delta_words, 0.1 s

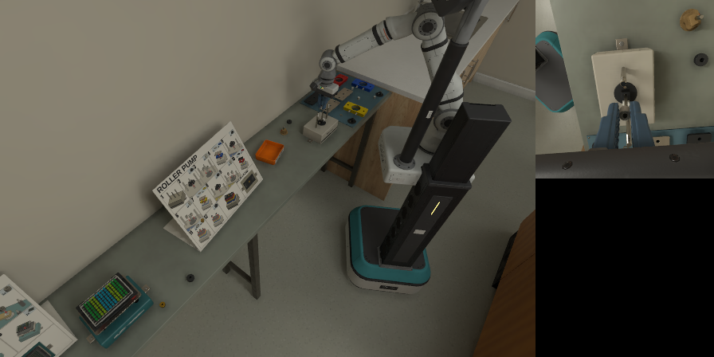R 249 898 1227, 0 100 0, -77 0 64, 12. Base. Camera 1947, 0 75 66, 100 0 0

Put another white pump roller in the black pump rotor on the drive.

R down 9 close 12 B500500500
